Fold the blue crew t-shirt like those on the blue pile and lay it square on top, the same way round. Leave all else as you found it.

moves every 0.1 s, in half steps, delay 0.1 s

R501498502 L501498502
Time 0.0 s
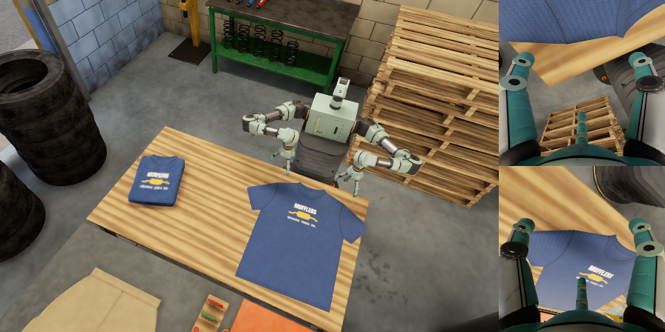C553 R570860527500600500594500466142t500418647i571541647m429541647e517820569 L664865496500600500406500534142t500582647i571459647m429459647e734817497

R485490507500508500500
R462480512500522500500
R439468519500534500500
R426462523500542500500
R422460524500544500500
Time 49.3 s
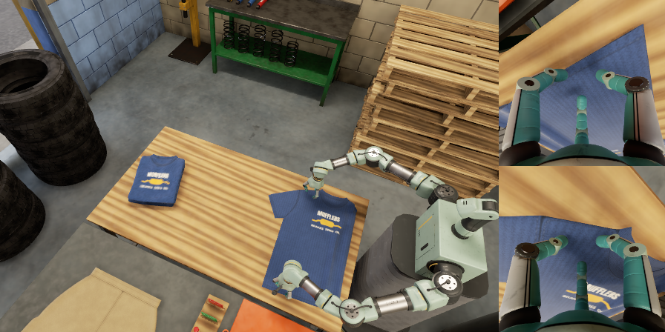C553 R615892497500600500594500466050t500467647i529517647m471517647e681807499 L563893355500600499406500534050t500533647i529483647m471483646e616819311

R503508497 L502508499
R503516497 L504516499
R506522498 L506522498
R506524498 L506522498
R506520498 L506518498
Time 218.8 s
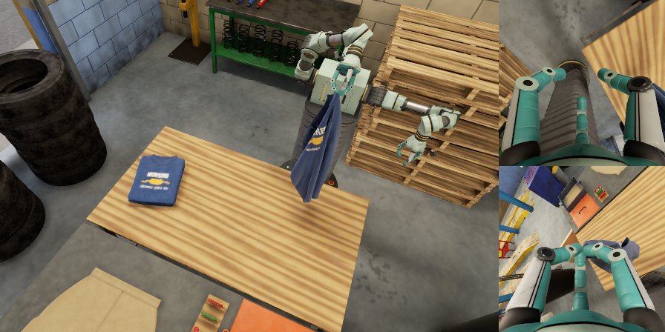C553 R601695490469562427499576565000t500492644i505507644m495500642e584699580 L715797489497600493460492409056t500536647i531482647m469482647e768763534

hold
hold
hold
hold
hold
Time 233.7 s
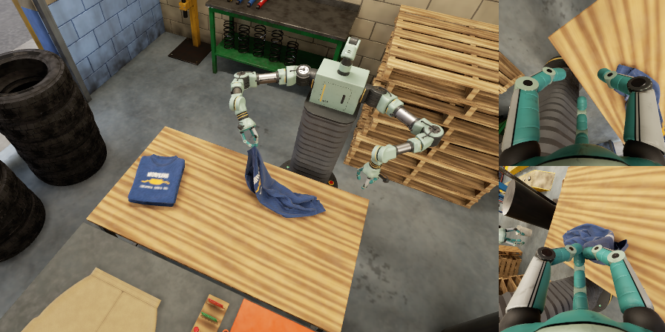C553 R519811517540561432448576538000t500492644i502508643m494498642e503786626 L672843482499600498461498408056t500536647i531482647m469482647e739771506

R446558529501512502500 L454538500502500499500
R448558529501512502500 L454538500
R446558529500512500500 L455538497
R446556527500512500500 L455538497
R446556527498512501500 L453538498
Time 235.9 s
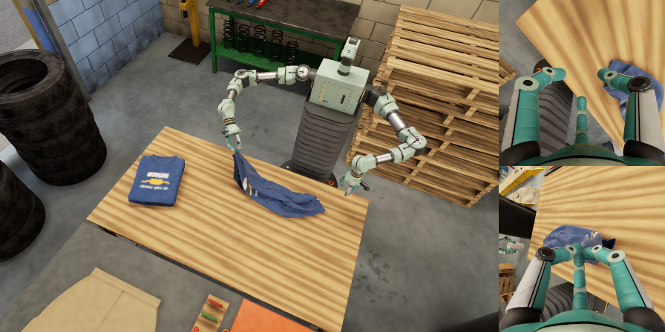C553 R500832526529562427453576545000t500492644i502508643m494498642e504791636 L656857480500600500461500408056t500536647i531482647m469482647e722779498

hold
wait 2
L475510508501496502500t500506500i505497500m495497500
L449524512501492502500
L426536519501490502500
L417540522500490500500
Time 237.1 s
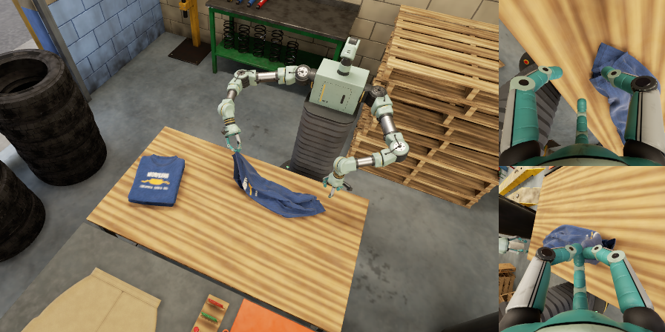C553 R500832526529562427453576545000t500492644i502508643m494498642e504791636 L631869486500600500471500404067t500542647i536479647m464479647e700789495

L418542519501490502500
L426548519500490500500
L438552515498490501500
L447556512498490501500
L452554509499490503500
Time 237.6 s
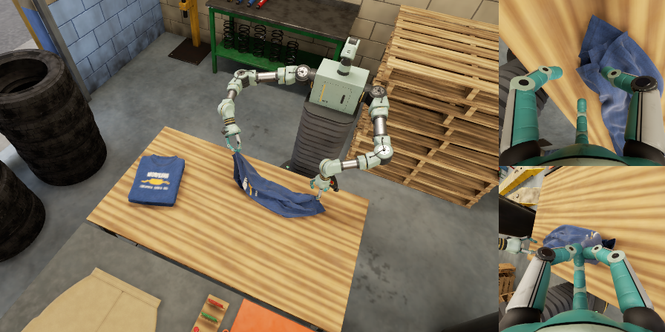C553 R499832526529562427453576545000t500492644i502508643m494498642e504791636 L618878488500600500477500403067t500542647i536479647m464479647e685797497

L468550506
L483544505
L495540504
L501536504
L503536503
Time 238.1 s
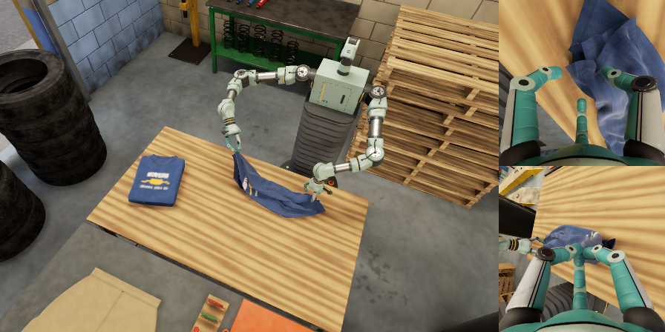C553 R500832526529562427453576545000t500492644i502508643m494498642e504791636 L613889489499600500480500402067t500542647i536479647m464479647e679804499

L503532501
L504524501
L503512501
hold
hold
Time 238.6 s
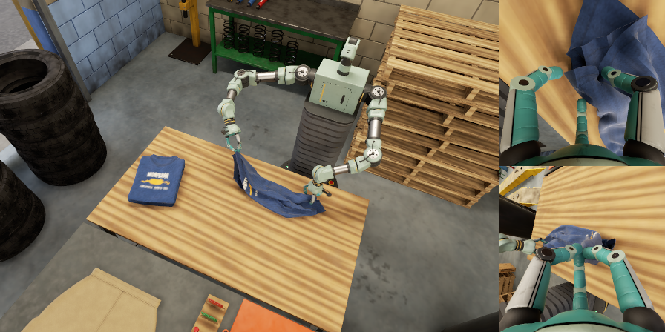C553 R499832526529562427453576545000t500492644i502508643m494498642e504791636 L613893489499600500480500402067t500542647i536479647m464479647e679807500

hold
L503500501t500496500i496502500m504502500
L503502501t500488500i489506500m511506500
Lt500488500i489506500
Lt500487500i489506500m511506500
Lt500493498i491505497m509505497
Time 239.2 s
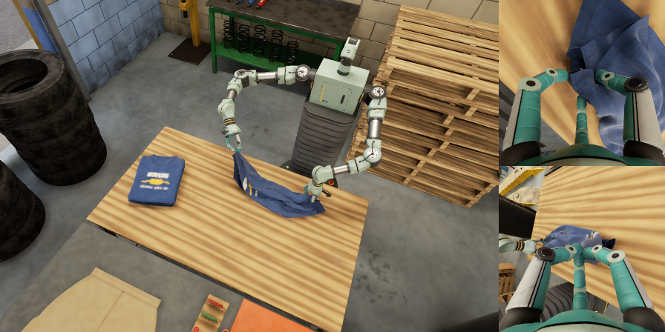C553 R499832526529562427453576545000t500492644i502508643m494498642e504791636 L613893489499600500480500402039t500527647i524486647m476486647e679807500

Lt500480491i475515487m525515487
Lt500470483i464521474m536521474
Lt500472483i468519474m532519474
Lt500483491i480511486m521511486
Lt500488495i486508492m515508492
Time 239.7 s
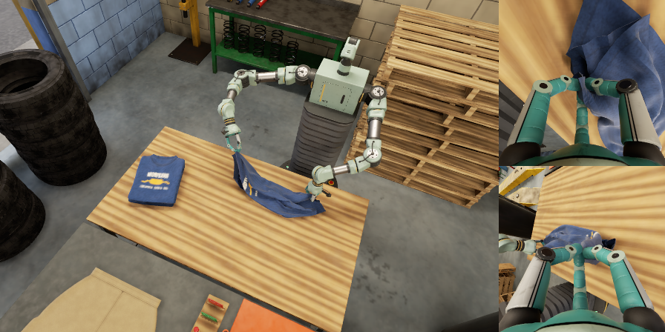C553 R500832526529562427453576545000t500492644i502508643m494498642e504791636 L613893489499600500480500402003t500512640i507496639m492496639e679807500

Lt500492498i490505496m510505496
Lt500487494i485508491m515508491
Lt500475485i473515478m527515478
Lt500474484i472516476m528516476
Lt500474483i471516475m529516475
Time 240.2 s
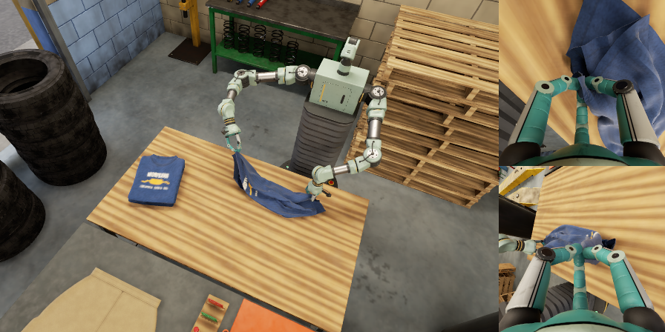C553 R500832526529562427453576545000t500492644i502508643m494498642e504791636 L613893489499600500480500402002t500511644i507496641m493495641e679807500

Lt500474482i471517474m529517474
hold
Li471518473m530518473
hold
Lt500474481
Lm530518472
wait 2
L508484506499502498500
L514470510
L516458512499504498500
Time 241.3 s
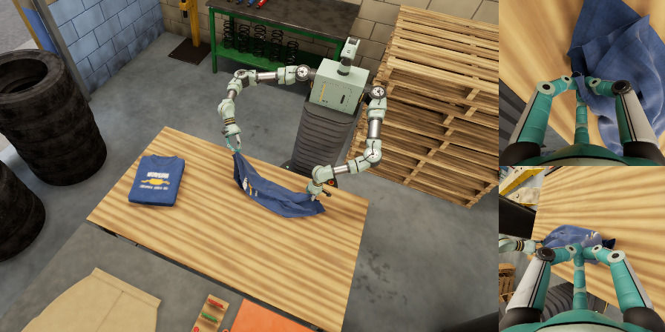C553 R499832526529562427453576545000t500492644i502508643m494498642e504791636 L614892490500600500479500402002t500511644i507495642m493495642e679806500

L517456516
L524466524502504499500
L532480536502504499500
L538490543
L542494548500504500500
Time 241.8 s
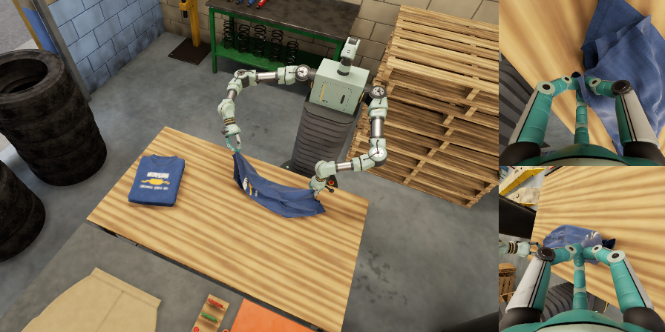C553 R499832526529562427453576545000t500492644i502508643m494498642e504791636 L619886495500600500477500403002t500511644i507495642m493495642e685802498

L542496548500504500500
L542498548500504500500
L540508548
L536516548
L533524546
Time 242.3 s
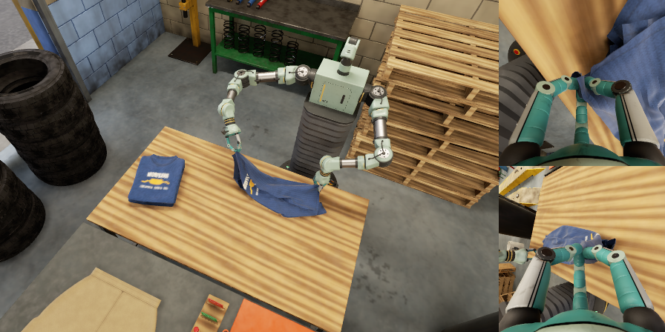C553 R500832526529562427453576545000t500492644i502508643m494498642e504791636 L626888505500600500475500403002t500511644i507495642m493495642e692803498

L533528544
L533530544
L530528543e510514505
L521518533e506510505
L514510519
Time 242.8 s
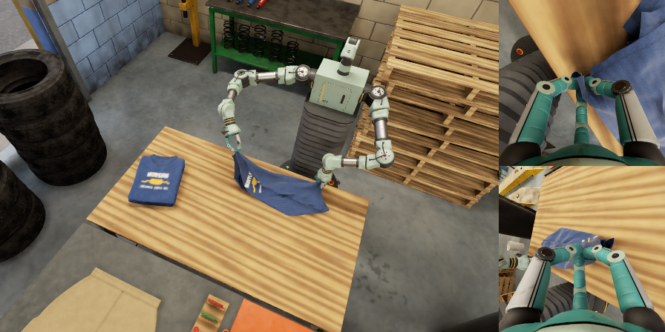C553 R500832526529562427453576545000t500492644i502508643m494498642e504791636 L631893512500600500474500403002t500511644i507495642m493495642e695807499

L507502508
hold
hold
hold
hold
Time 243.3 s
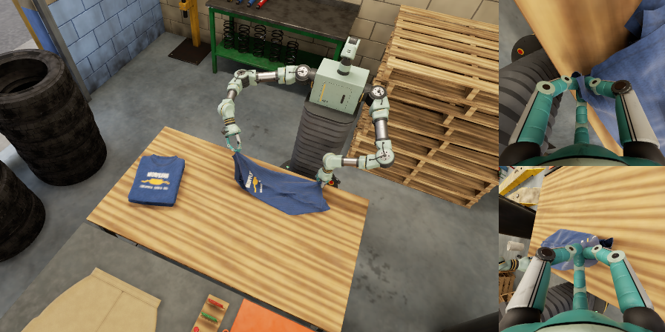C553 R500832526529562427453576545000t500492644i502508643m494498642e504791636 L632893513500600500475500403002t500511644i507495642m493495642e696807499

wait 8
L503500503t500475482i471517473m529517473
L504502505t500487490i483510486m517511486
L504504507t500509500i507497500m494497500
L504504507t500524503i523487504m478487504
L507496508t500525504i526484505m475485505
L507486510i520488504
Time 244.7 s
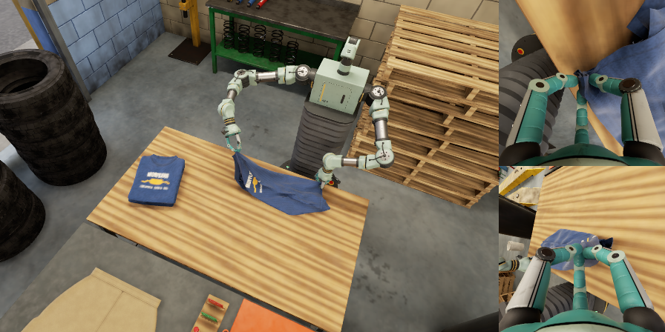C553 R500832526529562427453576545000t500492644i502508643m494498642e504791636 L632894514500600500475500403049t500534647i528484646m473484646e696808500

L508478512t500505500i508495501m492495501
L505472511500502500500i501499500m498499500
L501460504
L498448494500504500500
L495440489500506500500
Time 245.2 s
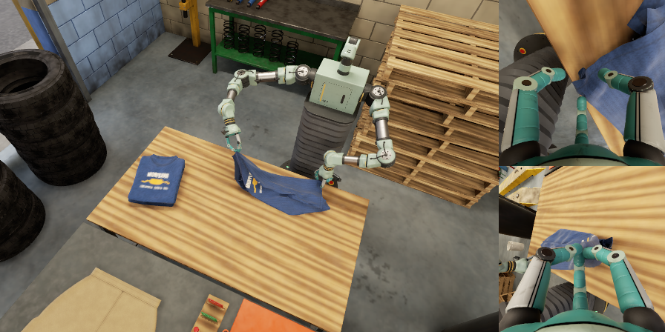C553 R500832526529562427453576545000t500492644i502508643m494498642e504791636 L632887515500600500473500404057t500536646i532481646m468482647e696804498

L493440485500508500500
L490456480500508500500
L483474472500508500500
L479490465500508500500
L478494463500510500500
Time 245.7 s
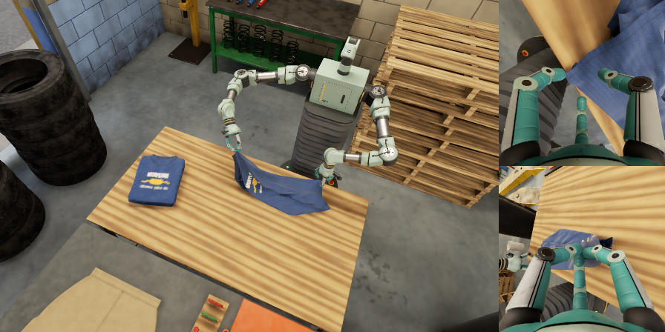C553 R500832526529562427453576545000t500492644i502508643m494498642e504791636 L629881509500600500468500405057t500536646i531481646m468482647e695799497

L485496473
L493496485
hold
hold
hold
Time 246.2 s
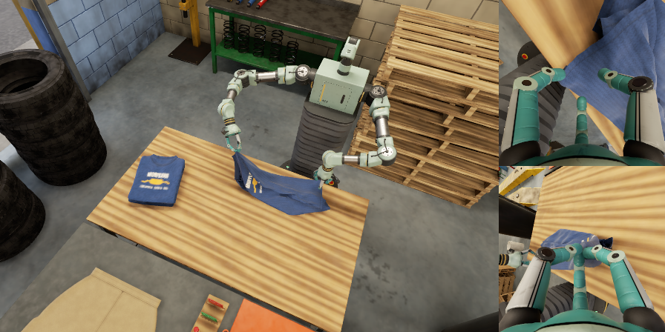C553 R500832526529562427453576545000t500492644i502508643m494498642e504791636 L627881507500600500465500406057t500536646i531481646m468482647e693798496

L502512506501494502500t500498500i498502500m502501500
L501526510501490502500t500493499i492505498m509505498
L502538512501484502500t500498500i498501500m502501500
L500540515500484500500t500492498i490506497m510506497
L500540515500482500500t500502501i502499501m497499501
L500538515498484501500
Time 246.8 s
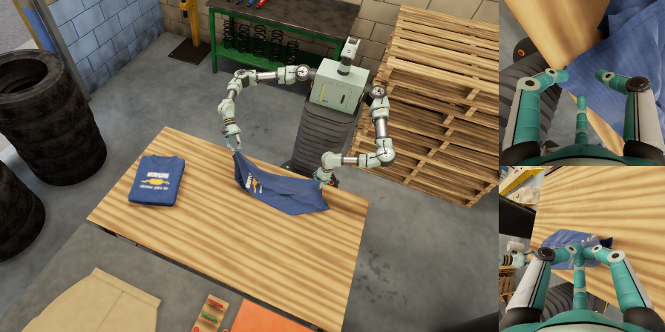C553 R500832526529562427453576545000t500492644i502508643m494498642e504791636 L627887509500600500474500403040t500530645i524486645m476486645e692803498

L501526510
hold
L503504503500496500500m499499500
hold
hold
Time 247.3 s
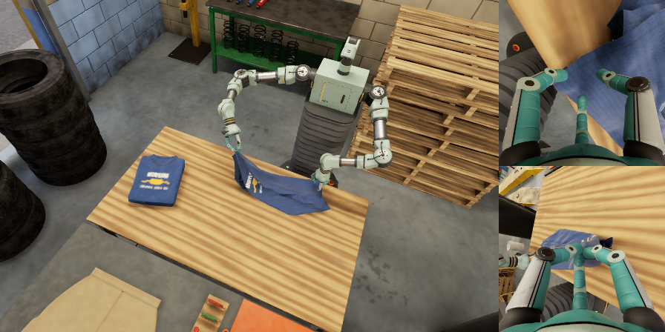C553 R500832526529562427453576545000t500492644i502508643m494498642e504791636 L627891510500600500479500402051t500534647i528484646m471483647e692806499

hold
L503500501
L503510501
L503524501
L503534501
L503536501
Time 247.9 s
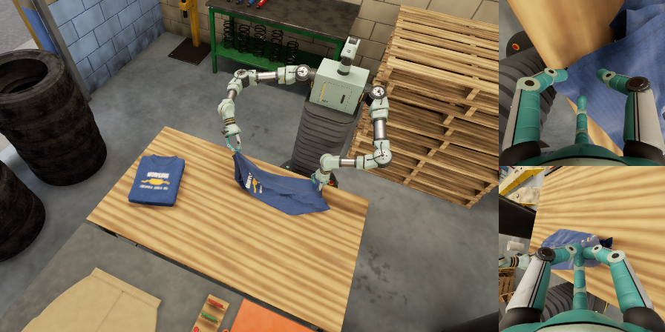C553 R500832526529562427453576545000t500492644i502508643m494498642e504791636 L627894510500600500480500402051t500534647i529483646m470483647e692808500

L503528501
L503518501
L503510501
Li501500500
hold
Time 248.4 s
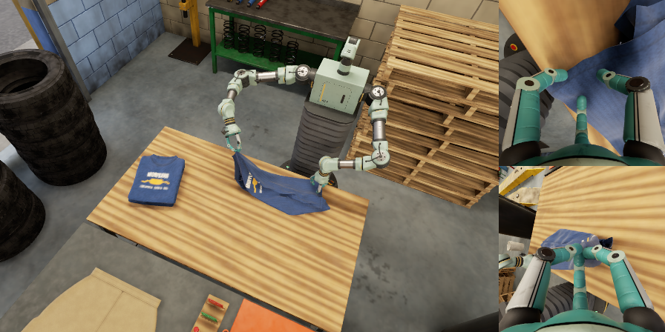C553 R500832526529562427453576545000t500492644i502508643m494498642e504791636 L627897510500600500480500402051t500534647i529483646m471483646e691811501

Lm499500501
Li501499501
hold
Lm498500502
hold
Lt500496499i497502500m502502501
L504506501t500495500i496502501m503503501
L504504501t500495500i496502500m504503500
Lt500497500i496502500
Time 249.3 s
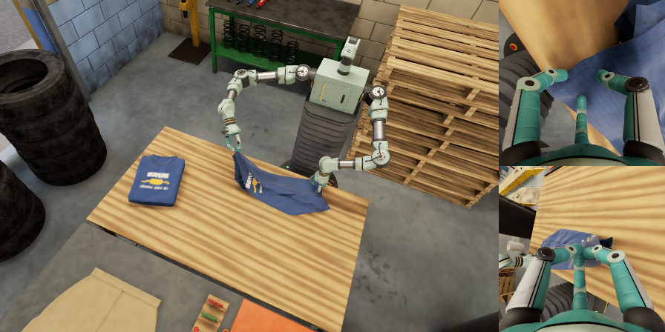C553 R500832526529562427453576545000t500492644i502508643m494498642e504791636 L627897510500600500480500402045t500529647i527485647m473484646e691811501

Lt500488496i484509494m516510494
Lt500476489i470517483m529517484
Lt500474487i469518480m531518480
Lt500487495i485509492m516509492
Lt500497501i495502500m506501500
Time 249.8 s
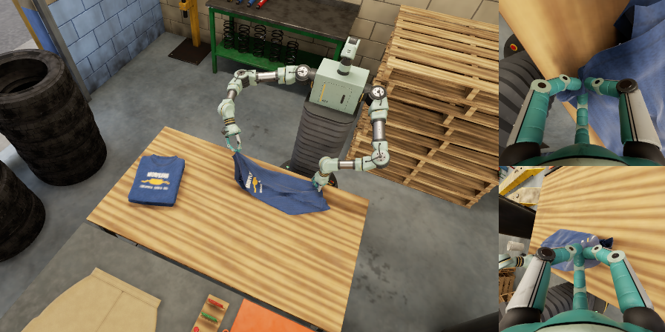C553 R500832526529562427453576545000t500492644i502508643m494498642e504791636 L627898510500600500480500402004t500512640i509496639m491497639e691811501

Lt500501502i499500502m501499502
Lt500501502i500499502m500498502
Li500499502m499498502
Lt500501501i501498502m499498502
L503500501t500503501i503498502m497497502
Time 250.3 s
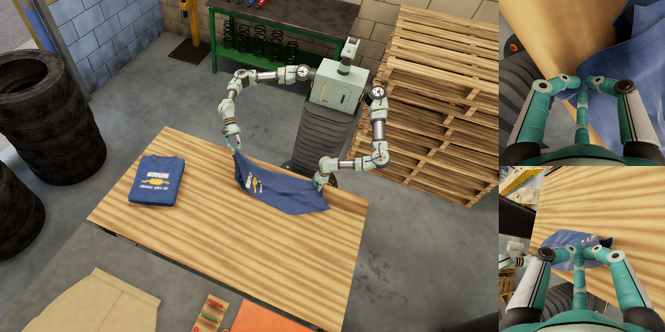C553 R500832526529562427453576545000t500492644i502508643m494498642e504791636 L627898510500600500480500402009t500514644i511494643m489494643e691811501

L503502501t500506502i506496503m494496503
L503504501t500506502i506496503m493496503
Lt500506502m493496503
Lt500505503i504498502m493496504
Lt500505503i504498502m493496504
